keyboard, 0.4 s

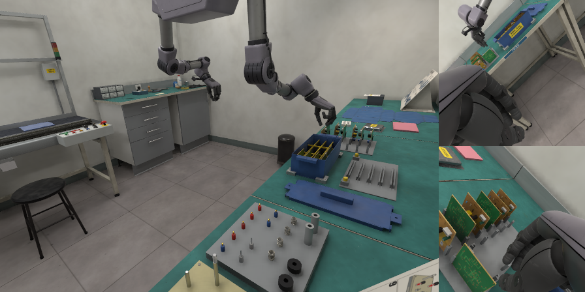R 487 307 1023, 5 100 -1, 95 -5 -30, 13, tips 15 33 124, 22 61 125, 5 61 125, -11 40 66, -27 38 59. L -47 230 1458, 10 99 -2, -69 9 72, 8, tips 15 -35 124, 21 -58 125, 5 -58 125, -11 -40 66, -27 -38 59. Base. Camera 427, -2 36 93, 100 6 0

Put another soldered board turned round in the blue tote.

R> d12 f2 w24 e13
